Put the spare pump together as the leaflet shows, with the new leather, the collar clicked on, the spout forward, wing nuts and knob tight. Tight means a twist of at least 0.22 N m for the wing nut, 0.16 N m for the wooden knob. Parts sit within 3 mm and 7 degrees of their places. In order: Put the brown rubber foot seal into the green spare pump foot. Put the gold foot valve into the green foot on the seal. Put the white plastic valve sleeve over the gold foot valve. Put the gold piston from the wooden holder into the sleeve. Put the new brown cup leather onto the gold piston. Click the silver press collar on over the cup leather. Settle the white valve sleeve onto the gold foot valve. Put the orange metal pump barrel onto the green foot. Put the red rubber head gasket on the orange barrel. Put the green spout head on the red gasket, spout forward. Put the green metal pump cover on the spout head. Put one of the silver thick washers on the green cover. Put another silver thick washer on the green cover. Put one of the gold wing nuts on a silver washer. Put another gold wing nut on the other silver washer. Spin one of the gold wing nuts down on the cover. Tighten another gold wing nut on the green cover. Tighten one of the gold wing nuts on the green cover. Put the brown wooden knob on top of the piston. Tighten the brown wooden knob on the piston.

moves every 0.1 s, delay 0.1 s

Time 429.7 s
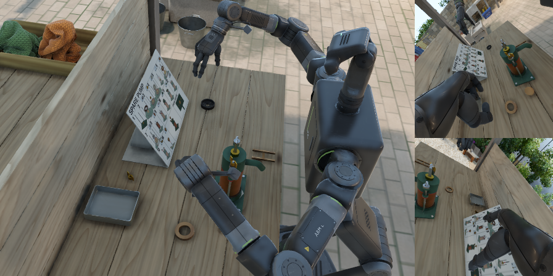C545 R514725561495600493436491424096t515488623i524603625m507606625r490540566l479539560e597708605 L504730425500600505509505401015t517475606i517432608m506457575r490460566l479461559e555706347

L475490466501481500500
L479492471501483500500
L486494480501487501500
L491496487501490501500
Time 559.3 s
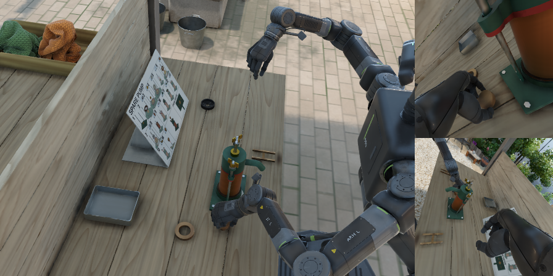C545 R562726557495600492435491425010t515529624i515564626m507544574r491540566l479539559e648705599 L533803444501600501599500484026t515482624i515426625m506456574r490460566l479461559e583739366

Lt500498500i500503500
Lt500490499i501510498m500500498r500500498l500500499
Lt501483497i502517496m500500497r500500497l500500497
Lt501480496i502519495m500500497l501500497
Lt501479495i502521494m500500497r500500497
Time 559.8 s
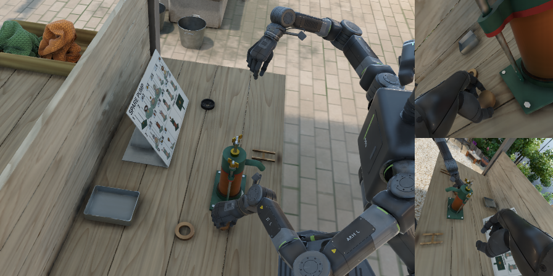C545 R562726557495600492435491425010t515529624i515564626m507544574r491540566l479539559e648705599 L533803444501600501599500484024t515481624i516428625m506456572r490460564l479461558e583739366

Lm500500497r500500497l501499498
Lt502479495m500500497l500500498
Lm500500497r500500497l500500498
Lm500500497l500500498
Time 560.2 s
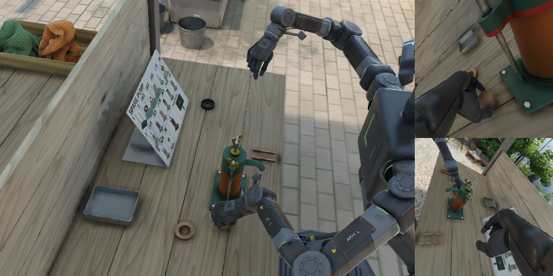C545 R562726557495600492435491425010t515529624i515564626m507544574r491540566l479539559e648705599 L533803444501600501599500484023t515480624i515429625m506456568r490460560l479461554e583739366

Lm500500497r500499497l500499498
L501498499
L501492498m500499498l500499498
L500483498m500499498r499499498
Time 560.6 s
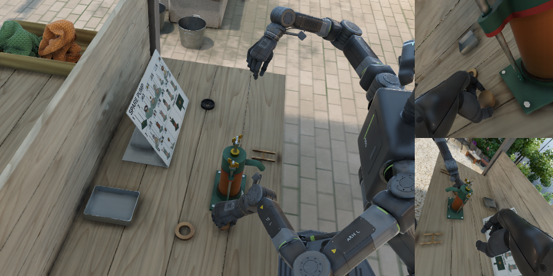C545 R562726557495600492435491425010t515529624i515564626m507544574r491540566l479539559e648705599 L533803444501600501599500484023t515480624i515429625m506456565r490459558l479460552e583739366

L501472499
L503464501500499500500
L504455503r500498499l500499500
L504449506500498500500e490478504
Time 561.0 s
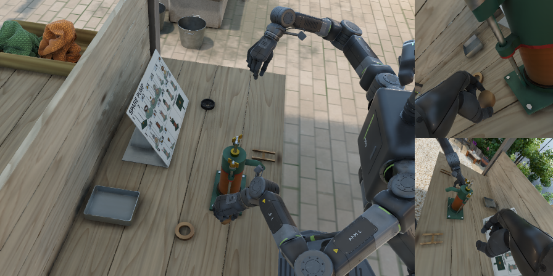C545 R562726557495600492435491425010t515529624i515564626m507544574r491540566l479539559e648705599 L533791444500600501599500485023t515480624i514429625m506455563r490458556l478459551e582735364

L504445509500498500500e488477507
L504445511500498500500e487477510
L505445512500498499500e486477514
L505445513500497499500e485475517
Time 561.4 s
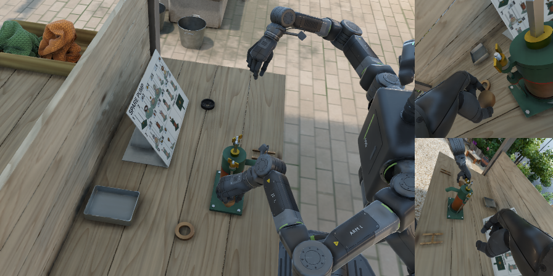C545 R562726557495600492435491425010t515529624i515564626m507544574r491540566l479539559e648704599 L535767449500600501599500488023t515480624i514429625m506455563r490457556l478458551e577724368

L505446514500497500500
L504448515499497500500
L505448517500497500500
L506449519500497500500
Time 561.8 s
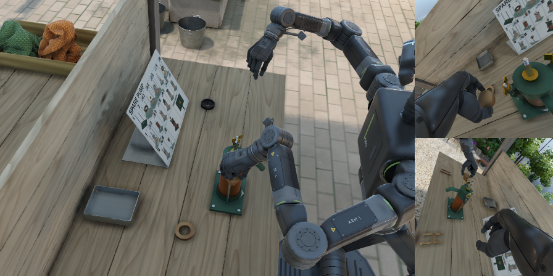C545 R562726557495600492435491425010t515529624i515564626m507544574r491540566l479539559e648704599 L536748454500600501600500492023t515480624i514429625m506455563r490457556l478458551e572717374

L505448521500496500500e488468531
L504449525500495500500e491454532
L503454534500494500500e495443536
Re500497500 L502463542500493500500e499444545
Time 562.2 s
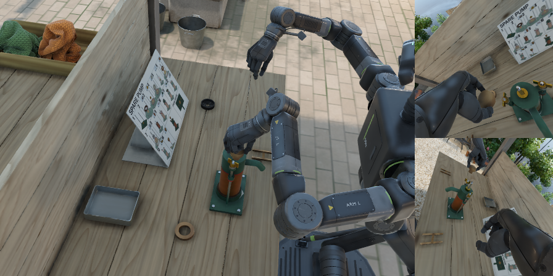C545 R562726557495600492435491425010t515529624i515564626m507544574r491540566l479539559e648704599 L538726466500600501600500499023t515480624i514429625m506455563r490457556l478458551e567698389

L504478548500492500500e502454549
L507494545500492500500t500479495e505464549
L506511526500494500500e505478527
L503523504
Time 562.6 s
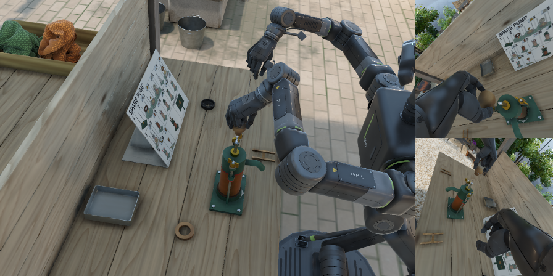C545 R562726557495600492435491425010t515529624i515564626m507544574r491540566l479539559e648704599 L539721483501600500600499509023t514480624i514429625m506455563r490457556l478458551e568684404

L501522493
hold
hold
hold
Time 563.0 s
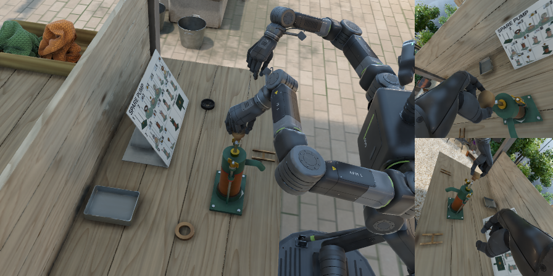C545 R562726556495600492435491425010t515529624i515564626m507544574r491540566l479539559e648704599 L539728482501600501599499510023t513480624i514429625m506455563r490457556l478458551e568684405

Lt503480495
hold
hold
L500502498
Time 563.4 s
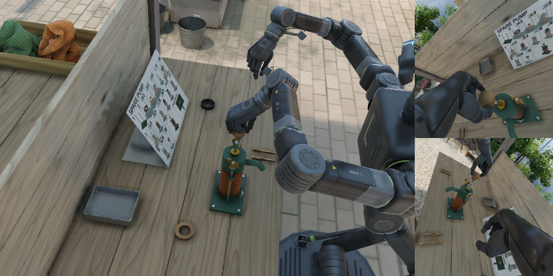C545 R562726557495600492435491425010t515529624i515564626m507544574r491540566l479539559e648704599 L539728483501600501600499510023t514480624i514429625m506455563r490457556l478458551e568684405

L499504499
L500506499
L500505499
L501505498
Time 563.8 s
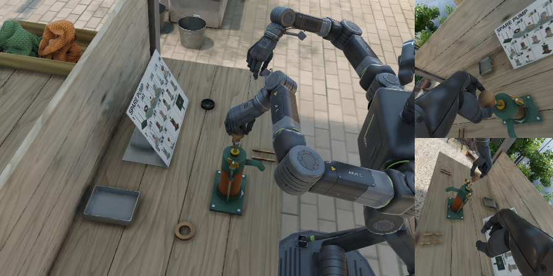C545 R562726557495600492435491425010t515529624i515564626m507544574r491540566l479539559e648704599 L539730483501600501600499510023t514480624i514429625m506455563r490457556l478458551e567685405

L501505498
L501505499
L500504499
L501502499
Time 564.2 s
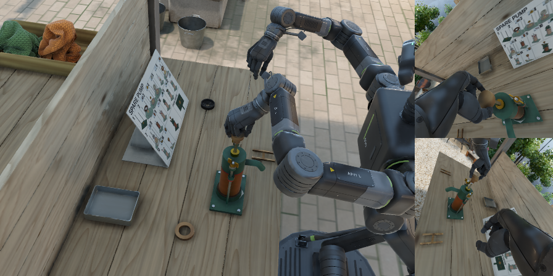C545 R562726557495600492435491425010t515529624i515564626m507544574r491540566l479539559e648704599 L539732483501600501600499510023t514480624i514429625m506455563r490457556l478458551e567687405

L501501499
hold
hold
L501500499500509500500t502476494i504523493
L500500499500521500500t502475494i504524493
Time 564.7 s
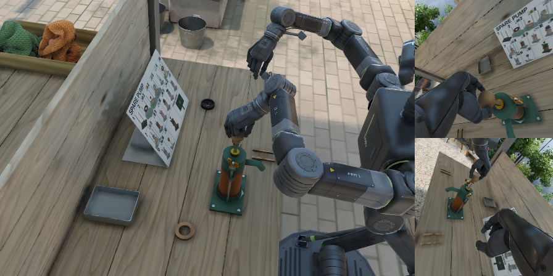C545 R562726557495600492435491425010t515529624i515564626m507544574r491540566l479539559e648704599 L539732483501600501600499509023t514480624i514429625m506455563r490457556l478458551e567687405

L500501498500537500500e501507468
L501501498500549500500
L501501498500555500500
L501501498501556500500
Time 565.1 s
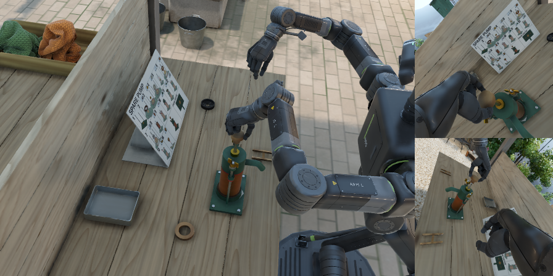C545 R562726557495600492435491425010t515529624i515564626m507544574r491540566l479539559e648704599 L539732483501600500590499457023t514480624i515429625m506455563r490457556l478458551e567690395

L500501499501554500500
L500501498501552500500
L500501498501551500500
L500501498501551500500e495517513
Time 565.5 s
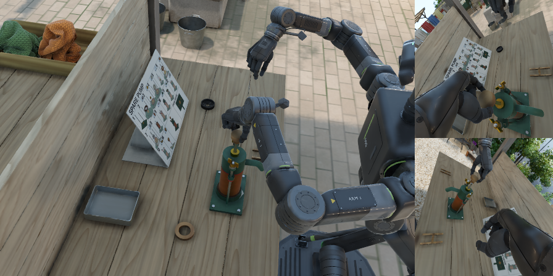C545 R562726557495600492435491425010t515529624i515564626m507544574r491540566l479539559e648704599 L539732482501600499537499407023t515480624i515429625m506455563r490457556l478458551e568699386

L499501498500553500500
L499501498500555500500
L499501498500557499500
L499501498500558499500
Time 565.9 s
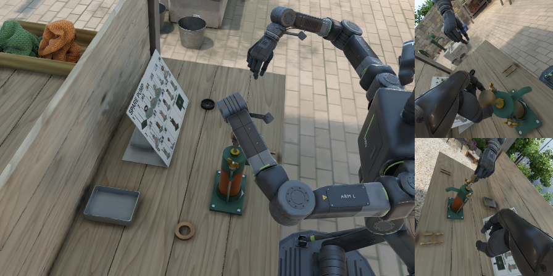C545 R562726557495600492435491425010t515529624i515564626m507544574r491540566l479539559e648704599 L539732482500600499465499406023t516480624i515429625m506455563r490457556l478458551e565705395

L499501499500558500500e502489564
L500502498500558500500e508479567
L500501498500548500500e511477559
L499501498500526500500
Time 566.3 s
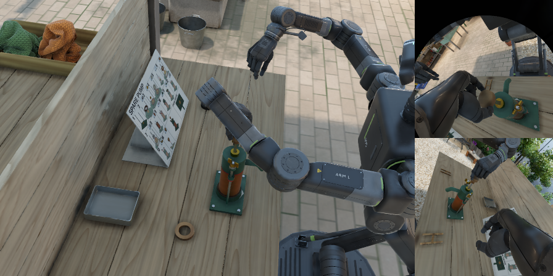C545 R562726557495600492435491425010t515529624i515564626m507544574r491540566l479539559e648704599 L538732482500600499406500465023t516479624i515428625m506455563r490457556l478458551e566699424

L499501498500509500500
hold
hold
L499501498500499501500t500481496i503521495
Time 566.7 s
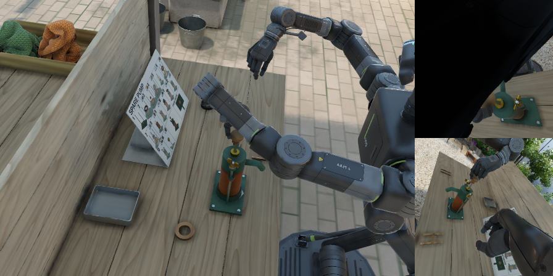C545 R562726557495600492435491425010t515529624i515564626m507544574r491540566l479539559e648704599 L538732481500600500404500473023t516479624i515428625m506455563r490457556l478458551e567698427

L500501499500497501500t500493499i501508499
L500501498500494500500t500501500i499500500
L500501498500489500500t500501500i499499500
L500501498500481500500t501502500i500499500
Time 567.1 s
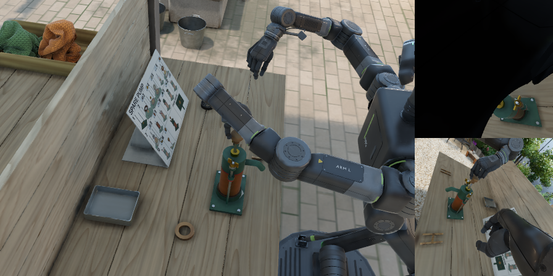C545 R562726557495600492435491425010t515529624i515564626m507544574r491540566l479539559e648704599 L538733481500600499406500465025t515481624i515426626m506455563r490457556l478458551e566699424

L500500498500473500500t501502500i501499500e495504465
L500500498500460500500t500505500i500496500m500500501r500501501l500500501
L501499498500448500500t499506500i500493499m500501505r500502504l501502503e499502438
L502498498501442500500i500494499m500500506r500501503l501502505
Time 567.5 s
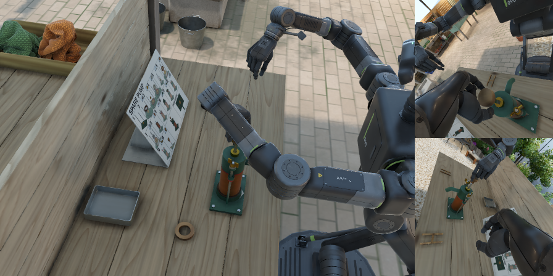C545 R562726557495600492435491425010t515529624i515564626m507544574r491540566l479539559e648704599 L538733481500600498437499423032t516485624i515421626m506456565r490458557l478459552e564701406

L502497498501442500500i500497500m500500506r500501506l500501503
L502498499501444500500m500500506l500500502e509481457
L502498500501449501500i500501500r500500504l500500502
L502498500501451501500m500500503r500500502e512465479
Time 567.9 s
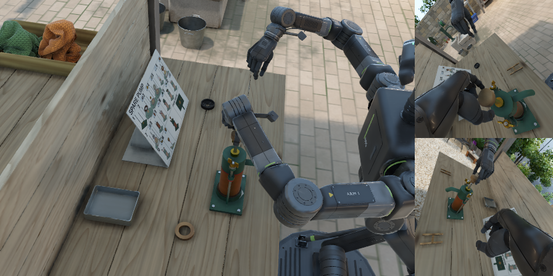C545 R562726557495600492435491425010t515529624i515564626m507544574r491540566l479539559e648704599 L539733481501600498500498400036t515487624i515418625m506456572r490459563l478460556e567697390

L501498500501453501500i500501500r500500502l500500502
L501498499501454500500
L501499499501454500500l501500502
L501499499501452500500r500501501
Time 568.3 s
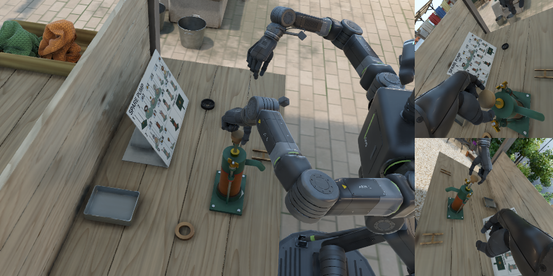C545 R562726557495600492435491425010t515529624i515564626m507544574r491540566l479539559e648704599 L539733482501600499561499421036t515488624i515419625m506456574r490459565l478460558e571684385

L501499499500448500500
L501499499500444500500l500501501
L500499499500442500500
L500499499500441500500e503487556
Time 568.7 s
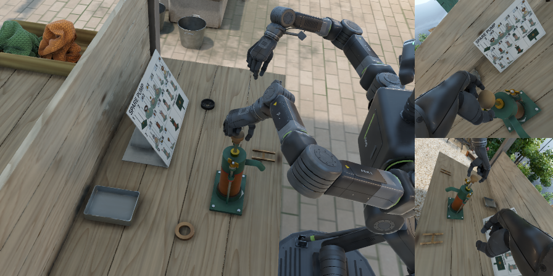C545 R562726557495600492435491425010t515529624i515564626m507544574r491540566l479539559e648704599 L539733482501600501598499481035t515488624i515419625m506456574r490460566l479461560e572674396

L501498499499440500500
L502498499499440500500
L502499499499441500500
L502500499500441499500e499525550
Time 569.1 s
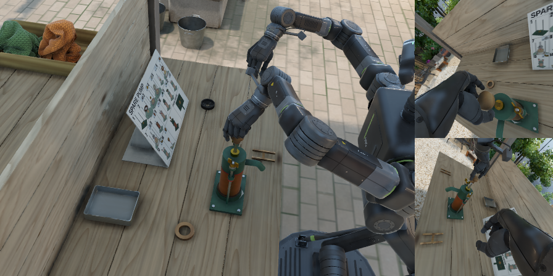C545 R562726557495600492435491425010t515529624i515564626m507544574r491540566l479539559e648704599 L538733483499600502580500560035t515488624i515419625m506456574r490460566l478461560e573672417

L502500499500455499500
L502500498499477499500e498518519
L502499498
hold
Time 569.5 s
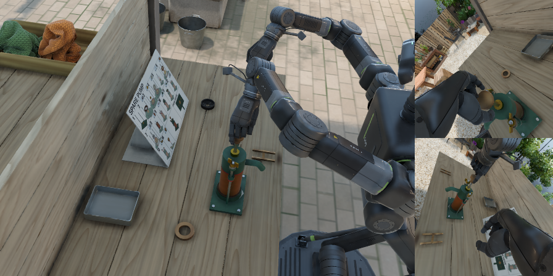C545 R562726557495600492435491425010t515529624i515564626m507544574r491540566l479539559e648704599 L538733483499600500541500591035t515488624i515419625m506456574r490460566l478461560e573679431

hold
hold
hold
L501499499501501500500t500494500i500506500
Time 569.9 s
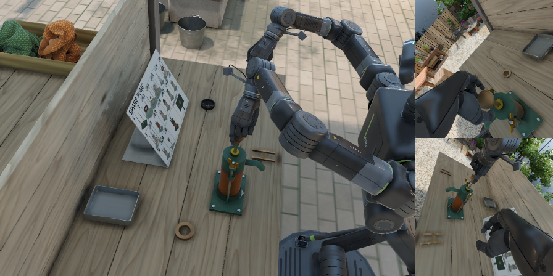C545 R562726557495600492435491425010t515529624i515564626m507544574r491540566l479539559e648704599 L538733483499600500541500591035t515488624i515419625m506456574r490460566l478461560e573680431

L501499499501503500500t500488500i500512500
L501499498500505500500t500488500i500512500
L501499498500507500500t500497500i500504500l500500499
L501499499500513500500t501490498i502511498m500500498r500500498l501499498
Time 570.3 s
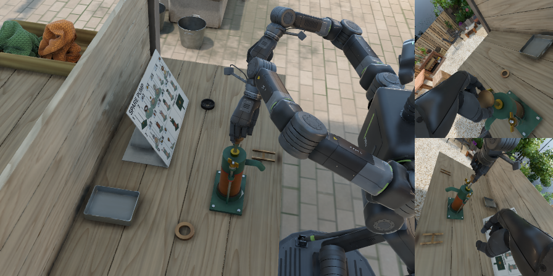C545 R562726557495600492435491425010t515529624i515564626m507544574r491540566l479539559e648704599 L538733483499600500545500589024t515481625i515427626m506456574r490460566l478461560e572680430

L501499499500521500500t501480495i503519495m500500497r500500497l501500497e502487488
L501499498500535500500t501477494i503522494m500500497r500500497l501499497e503479476
L501499498500548500500t501475493i503525492m500500497r500500497
L501499498500556500500m500500497r500500497l501500498
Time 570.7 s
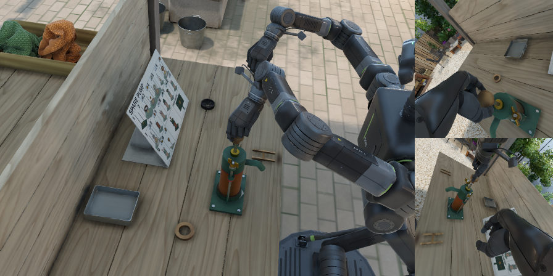C545 R562726557495600492435491425010t515529624i515564626m507544574r491540566l479539559e648704599 L538733483500600500574500567023t516479624i516428625m506456571r490460563l479460557e573675424

L500499497501559500500t500475493i503524493m500500497r500500497l500500498
L500499497501559500500m500500497r500500497l500500498
L500499498500558500500
L500499498500557500500m500500497r500499497l500499498
